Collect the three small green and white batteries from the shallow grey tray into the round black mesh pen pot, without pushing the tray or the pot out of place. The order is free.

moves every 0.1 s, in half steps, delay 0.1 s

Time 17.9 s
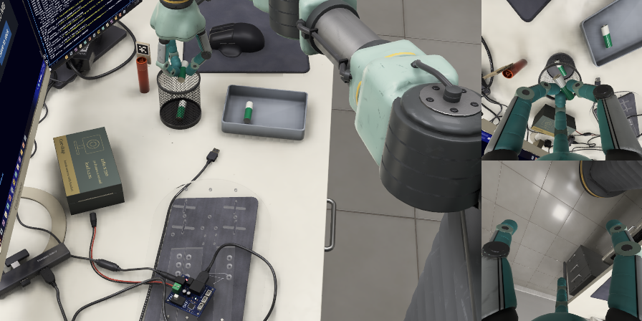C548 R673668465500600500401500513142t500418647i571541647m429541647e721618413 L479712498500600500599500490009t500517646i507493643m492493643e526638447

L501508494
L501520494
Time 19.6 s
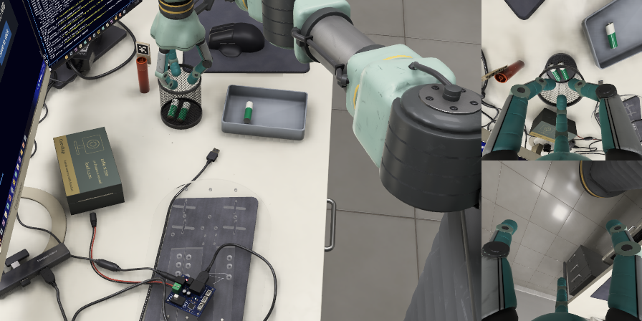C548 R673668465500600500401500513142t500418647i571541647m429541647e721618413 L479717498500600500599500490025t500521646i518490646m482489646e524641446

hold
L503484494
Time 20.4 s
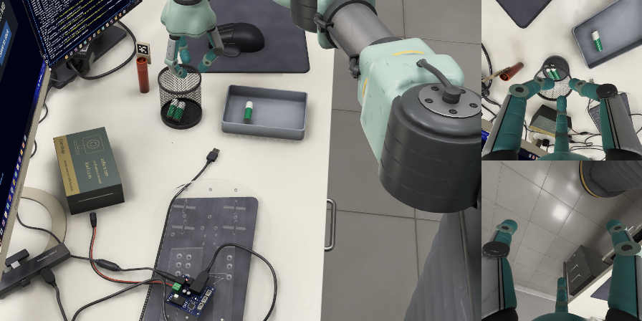C548 R673668465500600500401500513142t500418647i571541647m429541647e721618413 L488709498500600500599500489027t500521646i519489646m481489646e539636450

L622548496
L608566496500502500500
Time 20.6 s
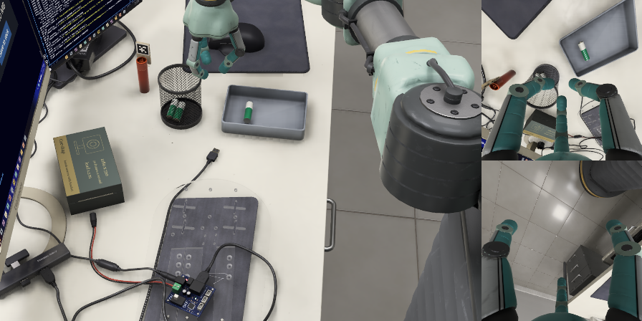C548 R674668465500600500401500513142t500418647i571541647m429541647e721618413 L496711498500600500599500489027t500521646i519489646m481489646e544636450

L589576497
L563570497
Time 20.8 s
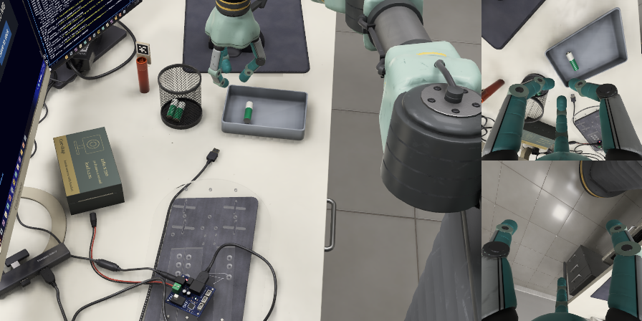C548 R674668465500600500401500513142t500418647i571541647m429541647e721618413 L505716498500600500599500488027t500521646i519489646m481489646e552639450

L541554496
L521534497
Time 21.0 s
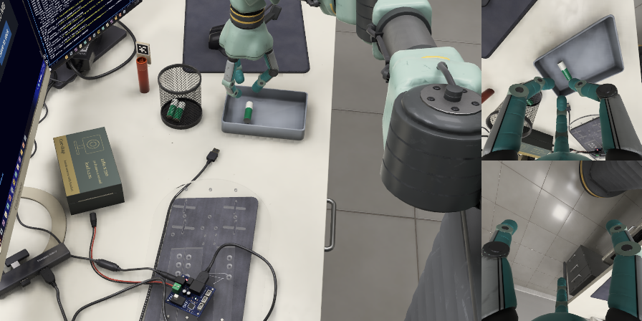C548 R674668465500600500401500513142t500418647i571541647m429541647e721618413 L510722498500600500599500488027t500521646i519489646m481489646e557643449

hold
hold
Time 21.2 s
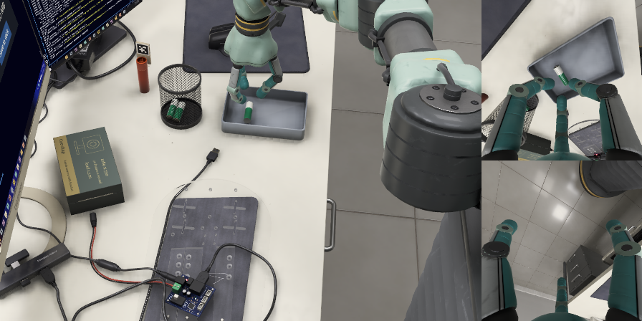C548 R674668465500600500401500513142t500418647i571541647m429541647e721618413 L512725498500600500599500488027t500521646i519489646m481489646e558645448

hold
hold
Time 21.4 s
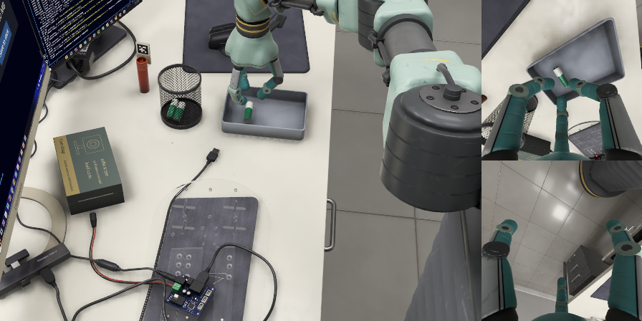C548 R674668465500600500401500513142t500418647i571541647m429541647e721618413 L512726498500600500599500488027t500521646i519489646m481489646e558646448

hold
hold
hold
L498496498
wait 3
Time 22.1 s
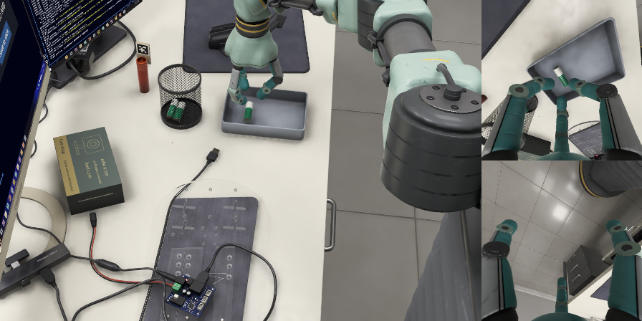C548 R674668465500600500401500513142t500418647i571541647m429541647e721618413 L512726498500600500599500488027t500521646i519489646m481489646e558646448

L494522497
L490544497500498500500
L491558495
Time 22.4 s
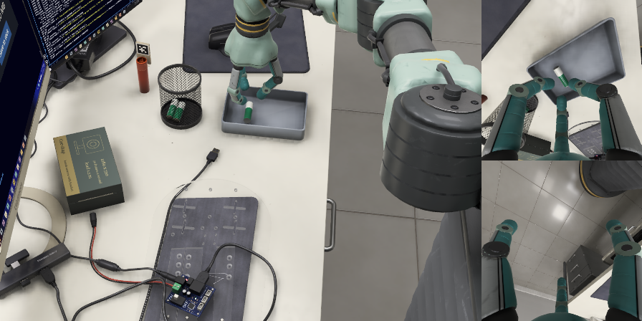C548 R674668465500600500401500513142t500418647i571541647m429541647e721618413 L512726498500600500599500488027t500521646i519489646m481489646e557646448

L494554497
L499542496500500500500
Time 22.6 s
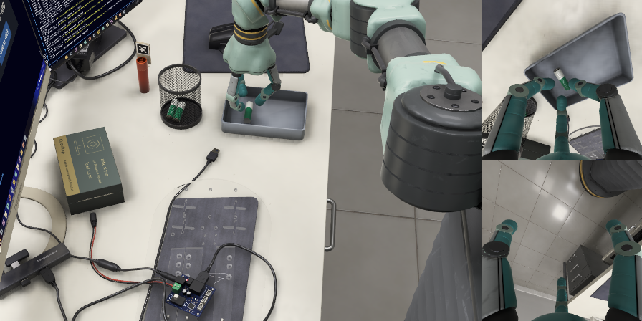C548 R674668465500600500401500513142t500418647i571541647m429541647e721618413 L511731498500600500599500489027t500521646i519489646m481489646e554649447

L501530496
L501516496
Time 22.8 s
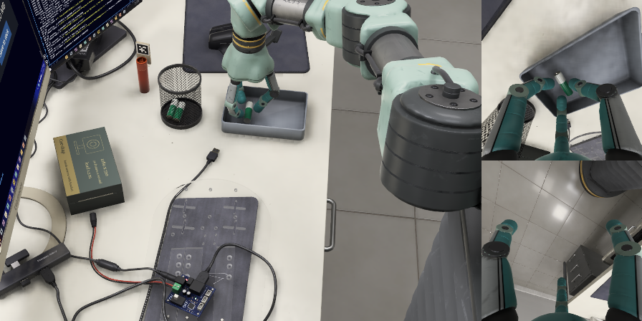C548 R673668465500600500401500513142t500418647i571541647m429541647e721618413 L510736498500600500599500489027t500521646i519489646m481489646e552653446

hold
hold
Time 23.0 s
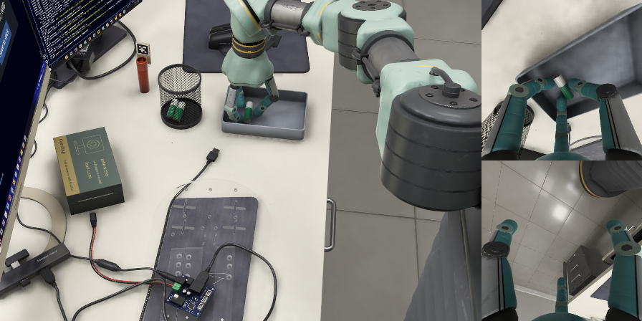C548 R674668465500600500401500513142t500418647i571541647m429541647e721618413 L510737498500600500599500489027t500521646i519489646m481489646e551653446

hold
Lt500497500i497502500m503502500
Lt500496500
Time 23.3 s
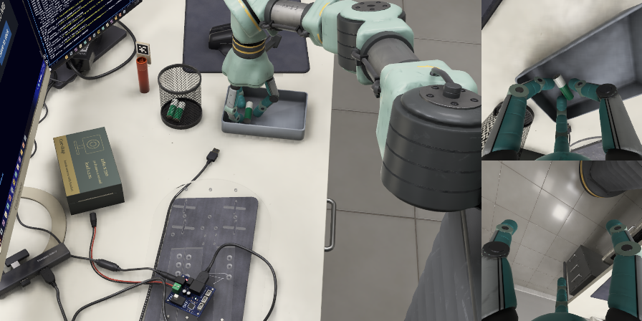C548 R674668465500600500401500513142t500418647i571541647m429541647e721618413 L510737498500600500599500489027t500521646i519489646m481489646e551653446

Lt500496500i496502500m504502500
Lt500496500i496502500m504502500
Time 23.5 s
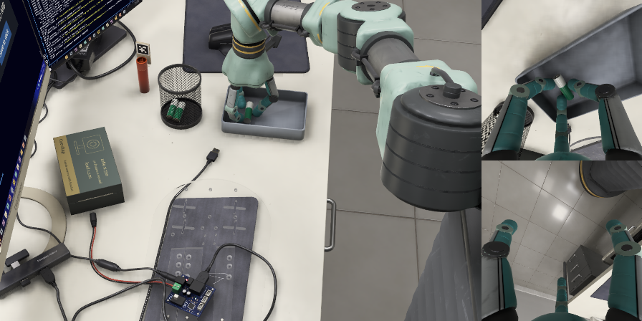C548 R674668465500600500401500513142t500418647i571541647m429541647e721618413 L510737498500600500599500489023t500519646i517490646m483490646e551653446

Lt500499500i499500500m501501500
L499500496t500496498i496503498m504503498
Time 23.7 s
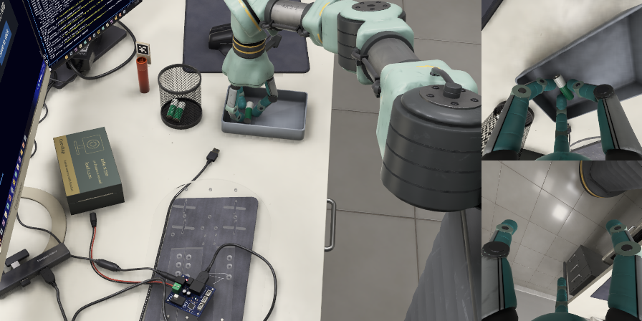C548 R674668465500600500401500513142t500418647i571541647m429541647e721618413 L510737498500600500599500489020t500518647i515491647m484490647e551653446

Lt500493496i493506495m507506495
L499492496t500492496i491506494m509506494
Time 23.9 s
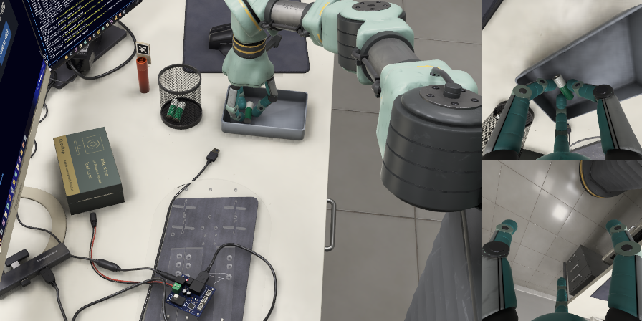C548 R674668465500600500401500513142t500418647i571541647m429541647e721618413 L511737498500600500599500489019t500518647i515491646m485490646e551653446

L499478496i492505496
L496454497t500492497i494505497m506505497
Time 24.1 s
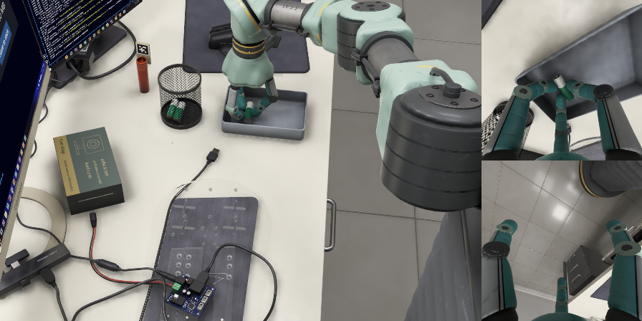C548 R674668465500600500401500513142t500418647i571541647m429541647e721618413 L510737498500600500599500489012t500517646i510492643m490492643e552653446

L492428497
L482404497m503504499
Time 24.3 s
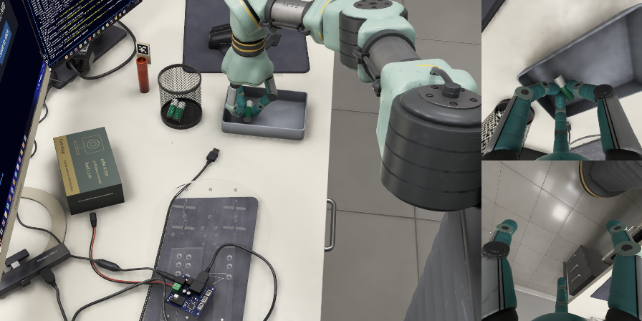C548 R673668465500600500401500513142t500418647i571541647m429541647e721618413 L510735498500600500599500489010t500517646i508493643m491493643e552652446

L468392495
L450392496
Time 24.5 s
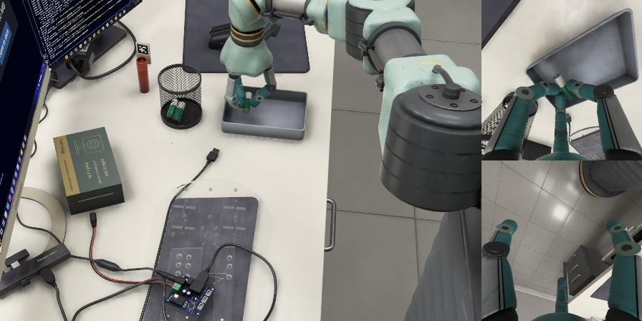C548 R674668465500600500401500513142t500418647i571541647m429541647e721618413 L509729498500600500599500489010t500517646i508493643m492493643e554648448

L430402497
L407426498
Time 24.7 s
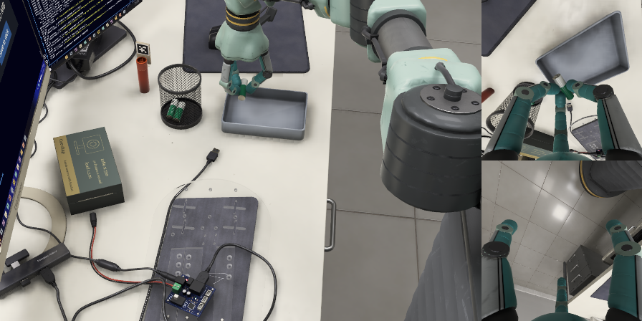C548 R674668465500600500401500513142t500418647i571541647m429541647e721618413 L506720498500600500599500489010t500517646i508493643m492493643e554643449

L393448498
L389474495
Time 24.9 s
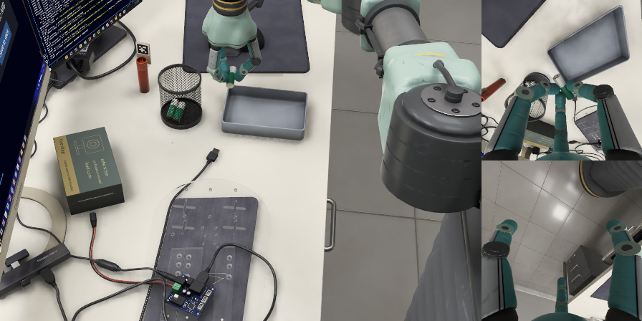C548 R674668465500600500401500513142t500418647i571541647m429541647e721618413 L500713498500600500599500489010t500517646i508493643m492493643e550639450

L398492495
L420504496
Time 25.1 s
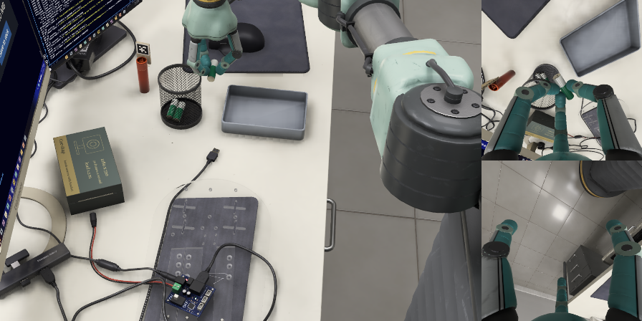C548 R674668465500600500401500513142t500418647i571541647m429541647e721618413 L491710498500600500599500489010t500517646i508493643m492493643e540637450

L442508495
L468504497
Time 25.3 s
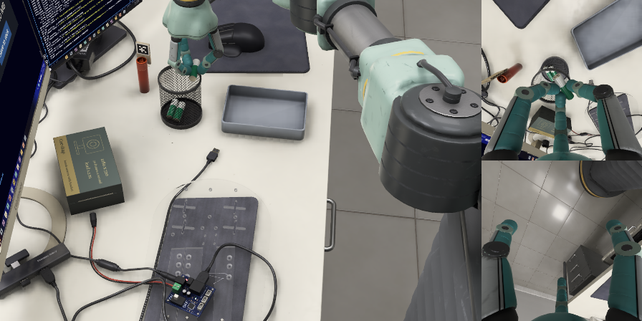C548 R673668465500600500401500513142t500418647i571541647m429541647e721618413 L483711498500600499599500489010t500517646i508493643m492493643e531638448

hold
hold
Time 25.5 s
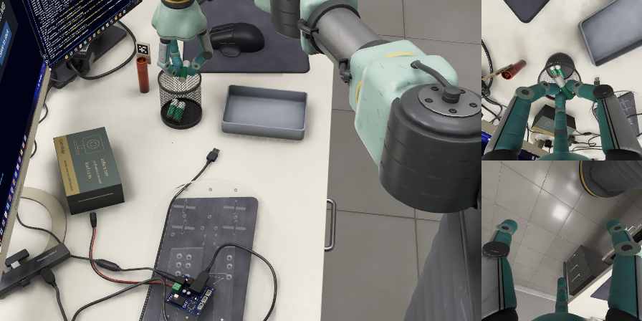C548 R673668465500600500401500513142t500418647i571541647m429541647e721618413 L479712498500600499599500489010t500517646i508493643m492493643e526638447

hold
hold
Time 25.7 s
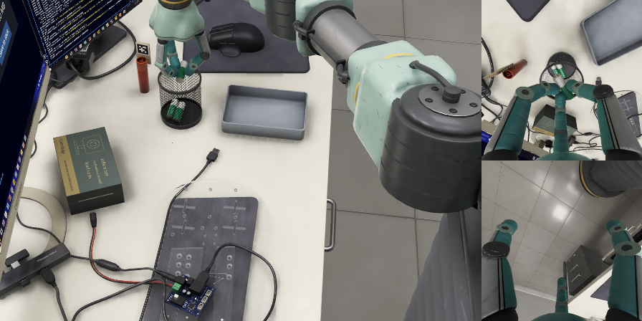C548 R673668465500600500401500513142t500418647i571541647m429541647e721618413 L479712498500600500599500489010t500517646i508493643m492493643e525638447

L501496494
L503502494
L503514494
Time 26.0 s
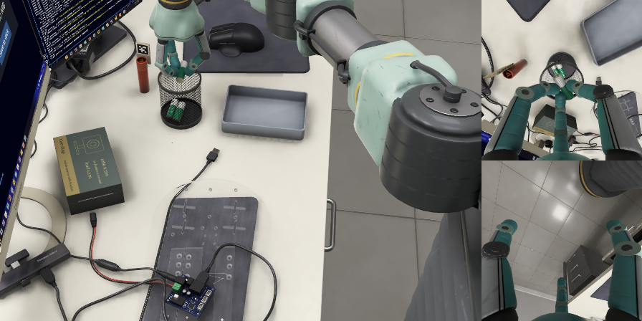C548 R673668465500600500401500513142t500418647i571541647m429541647e721618413 L479712498500600500599500489010t500517646i508493643m492493643e525638447

L505522495
L503524494
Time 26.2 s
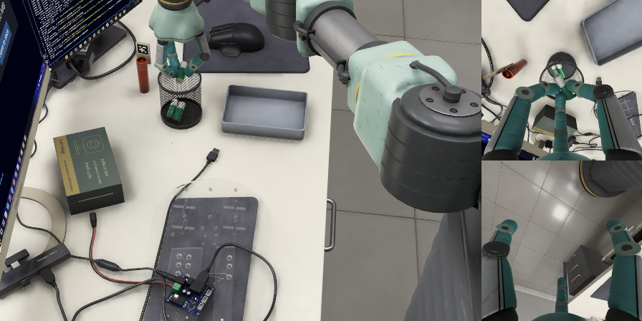C548 R673668465500600500401500513142t500418647i571541647m429541647e721618413 L479713498500600500599500489010t500517646i508493643m492493643e525639446

L503516494
L503508494
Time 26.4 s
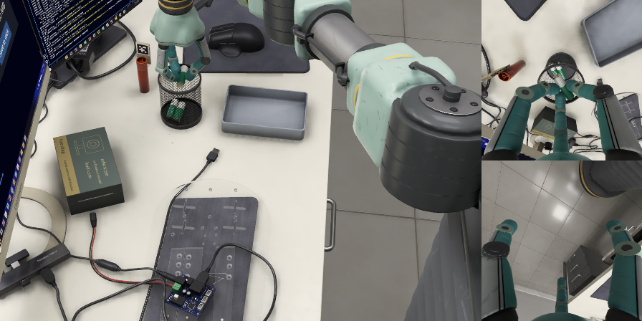C548 R673668465500600500401500513142t500418647i571541647m429541647e721618413 L479715498500600500599500489010t500517646i508493643m492493643e524640446

hold
hold
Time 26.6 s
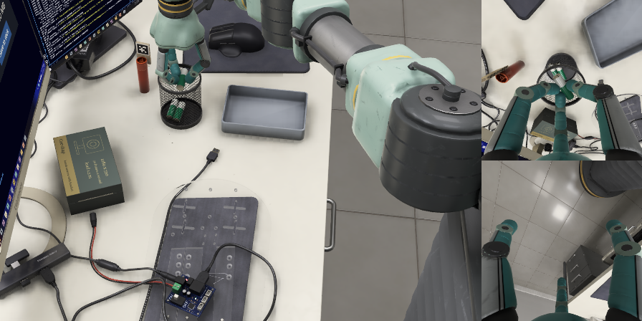C548 R673668465500600500401500513142t500418647i571541647m429541647e721618413 L479717498500600500599500489009t500517646i508493643m492493643e524641445

L503496496
hold
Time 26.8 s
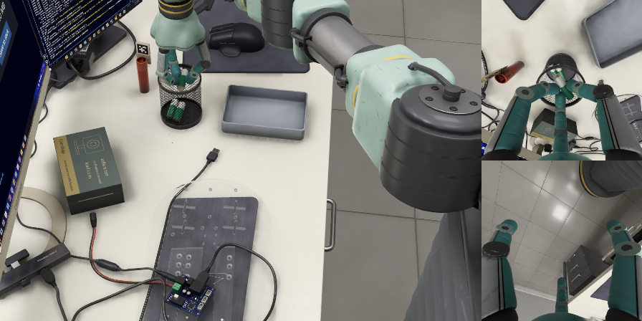C548 R673668465500600500401500513142t500418647i571541647m429541647e721618413 L479717498500600500599500489009t500517646i508493643m492493643e524641445

hold
hold
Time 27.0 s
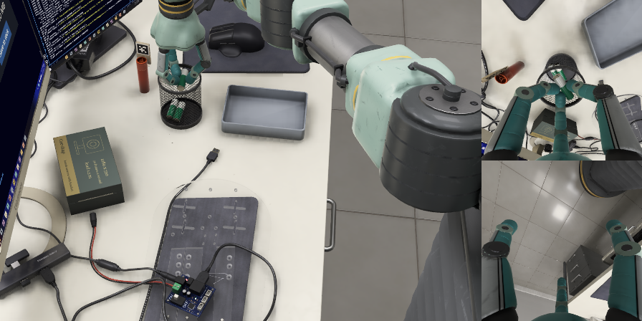C548 R673668465500600500401500513142t500418647i571541647m429541647e721618413 L479717498500600500599500489009t500517646i508493643m492493643e523641445

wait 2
L505494495
L505494493
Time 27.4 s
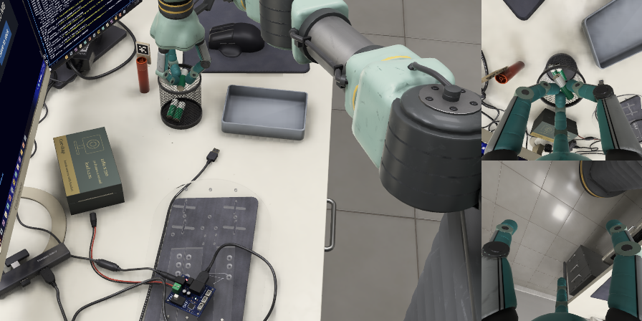C548 R673668465500600500401500513142t500418647i571541647m429541647e721618413 L479717498500600500599500489009t500517646i508493643m492493643e523641445

hold
hold
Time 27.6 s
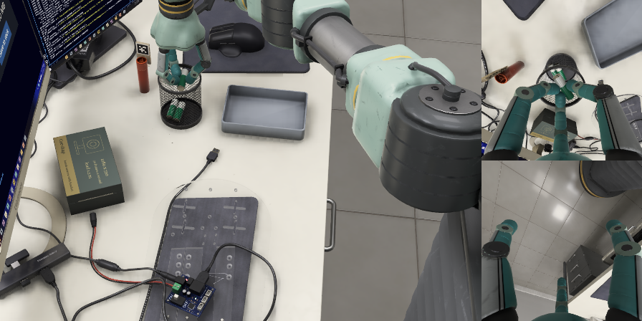C548 R673668465500600500401500513142t500418647i571541647m429541647e721618413 L479717498500600500599500489009t500517646i508493643m492493643e524641445

hold
hold
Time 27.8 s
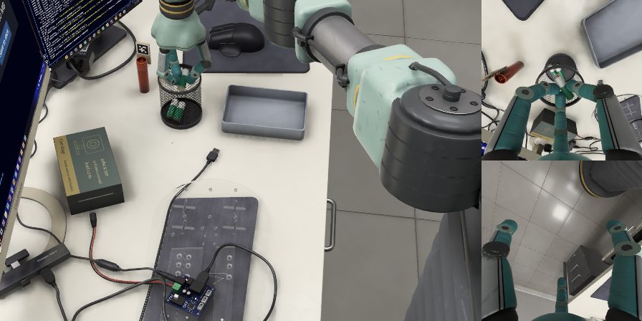C548 R673668465500600500401500513142t500418647i571541647m429541647e721618413 L479717498500600500599500489009t500517646i508493643m492493643e525641446

Lt500493497i499504499m501503499
Lt500498499i504501501m497501501
Lt500503500i509498503m491498503
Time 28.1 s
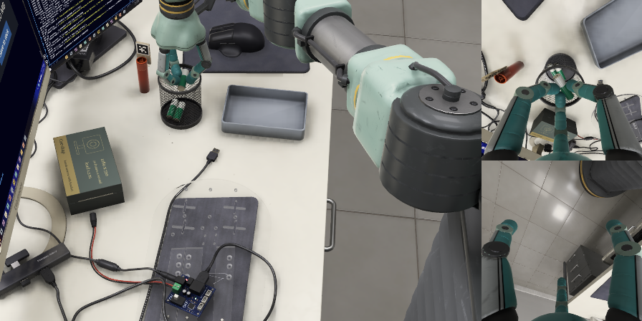C548 R673668465500600500401500513142t500418647i571541647m429541647e721618413 L479717498500600500599500489010t500517646i508493643m492493643e525641446

Lt500504500i510497503m490497503
Lt500505501i508496503m491497503
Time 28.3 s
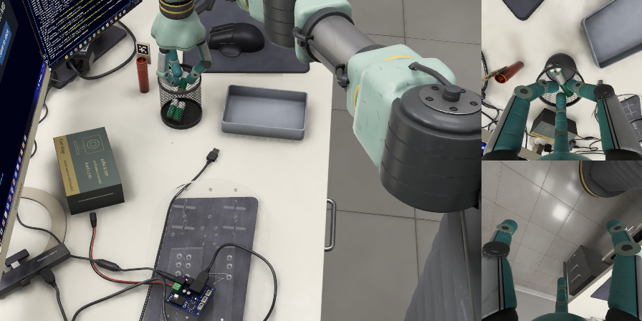C548 R673668465500600500401500513142t500418647i571541647m429541647e721618413 L479717498500600500599500489016t500518646i513492645m487492645e525641446

Lt500502500i504498501m496498501
L503486494t500501500
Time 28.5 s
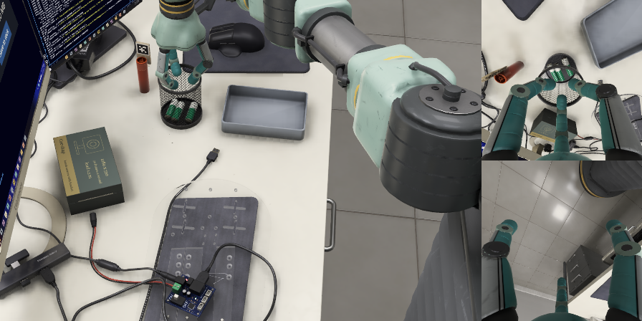C548 R673668465500600500401500513142t500418647i571541647m429541647e721618413 L479717498500600500599500489026t500521647i518490646m482490647e525641446

L503468494
L505444495
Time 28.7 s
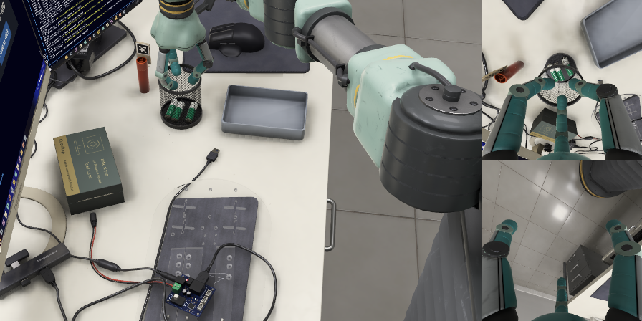C548 R673668465500600500401500513142t500418647i571541647m429541647e721618413 L479715498500600500599500489027t500522646i519489646m481490647e525640446

L505422491
L507424491
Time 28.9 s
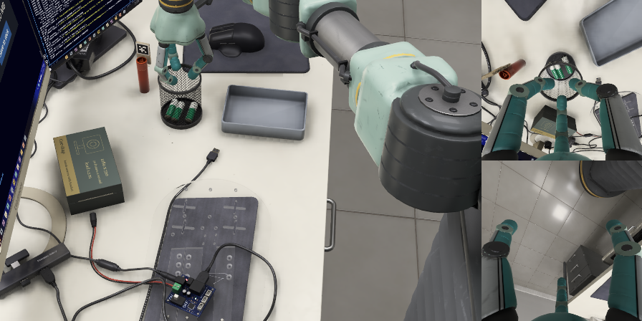C548 R673668465500600500401500513142t500418647i571541647m429541647e721618413 L479712498500600500599500489027t500522646i519489646m481489647e526639447

L505446491
hold
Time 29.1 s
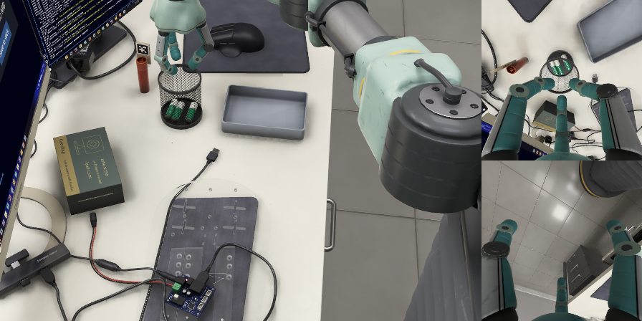C548 R673668465500600500401500513142t500418647i571541647m429541647e721618413 L480706497500600500599500489027t500522646i519489646m481489647e530635448

hold
hold
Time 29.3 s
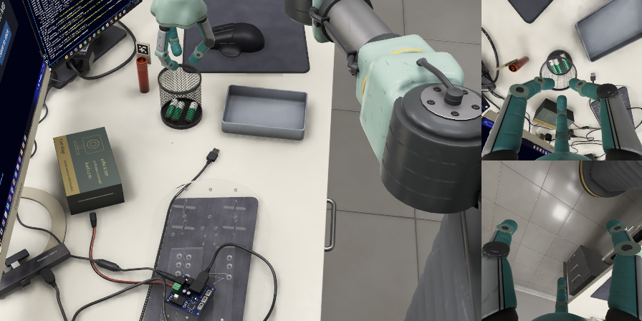C548 R674668465500600500401500513142t500418647i571541647m429541647e721618413 L480704497500600500599500489027t500522646i519489646m481489647e531634449

hold
hold
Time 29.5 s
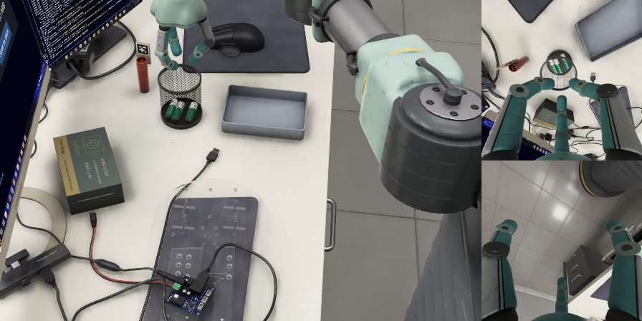C548 R673668465500600500401500513142t500418647i571541647m429541647e721618413 L480704497500600500599500489027t500522646i519489646m481489647e531634449

hold
L506480485t500509500i508495500m492495500e516484504
L512462474t500517500i515491500m485491500
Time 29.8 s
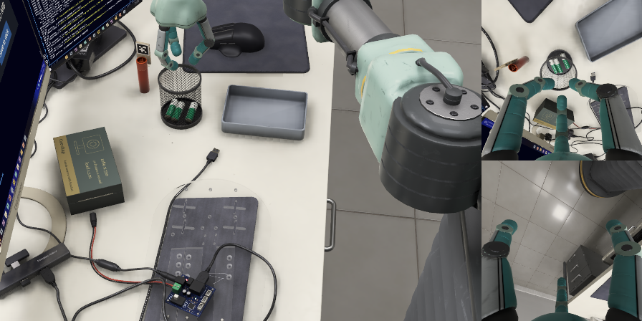C548 R673668465500600500401500513142t500418647i571541647m429541647e721618413 L480704497500600500599500489031t500524646i520488646m480489647e531633449

L523442455t500523500i521488500m479488500
L534430438t500525500i523487500m477487500
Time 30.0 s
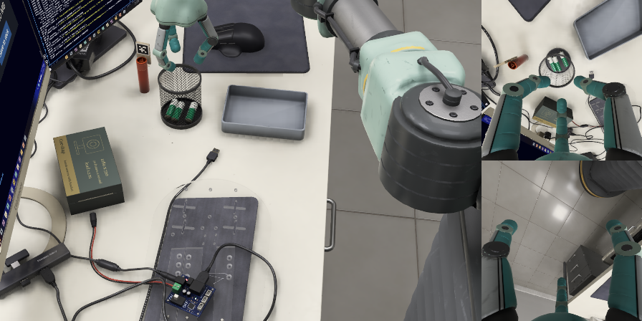C548 R673668465500600500401500513142t500418647i571541647m429541647e721618413 L481701495500600500599500489050t500534647i528484647m472484647e533632450

L542428423t500526500i524486500m476486500
L545430416t500527500i524486500m476486500
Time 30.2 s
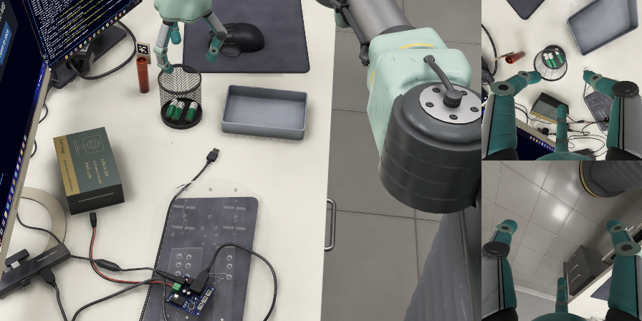C548 R673668465500600500401500513142t500418647i571541647m429541647e721618413 L483696490500600500599500489083t500550647i542476647m458476647e540628451

L545438416t500527499i524486499m476486499
L540448423t500516500i517490499m483490499
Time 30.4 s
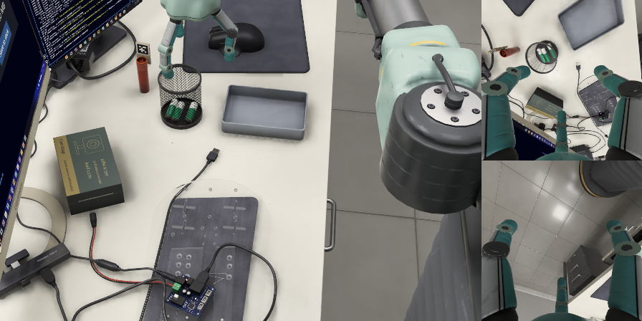C548 R674668465500600500401500513142t500418647i571541647m429541647e721618413 L487690484500600501599500489118t500568647i558467647m442467648e548625452

L532460438
L523474453t500504500
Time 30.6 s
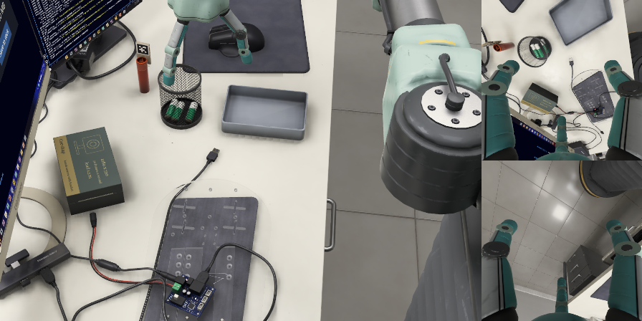C548 R674668465500600500401500513142t500418647i571541647m429541647e721618413 L490686478500600501599500489142t500580647i570460646m430460647e554622452

L514484472
L506492485t500501500
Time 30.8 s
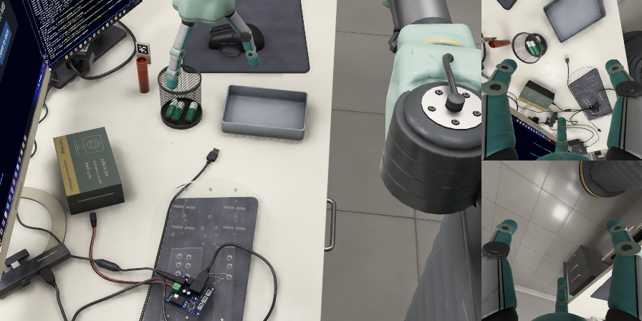C548 R674668465500600500401500513142t500418647i571541647m429541647e721618413 L492684474500600500599500489142t500582647i571459646m429459647e558620452

hold
hold
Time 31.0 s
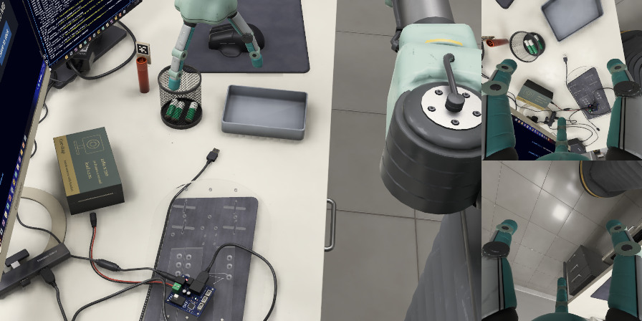C548 R674668465500600500401500513142t500418647i571541647m429541647e721618413 L492684473500600500599500489142t500582647i571459646m429459647e559620452

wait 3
L498498500
hold
L496498499
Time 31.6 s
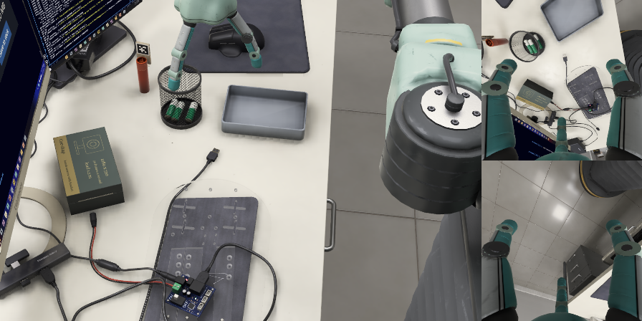C548 R674668465500600500401500513142t500418647i571541647m429541647e721618413 L492684473500600500599500489142t500582647i571459646m429459647e559620452

hold
L498498498
